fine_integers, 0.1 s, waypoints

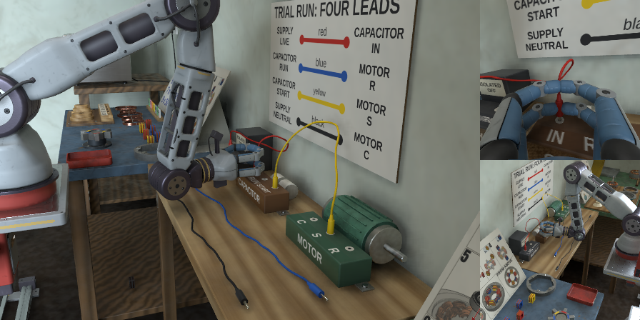R 853 16 88, 96 26 6, 26 -97 -2, 0, tips 19 -4 131, 18 4 132, -18 9 129, -18 -11 129. Base. Camera 447 -980 404, 32 90 -29, 94 -34 0
85331,1646,8826,-20102,-2449,-21310,0,1913,-439,13096,1842,447,13168,-1842,903,12950,-1842,-1103,12949,0,0,0

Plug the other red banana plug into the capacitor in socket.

85331,1646,7226,-20176,-2486,-21279,0,1878,1653,11307,1842,-2745,10180,-1842,-1812,10661,-1842,1679,10676,1,19,-1
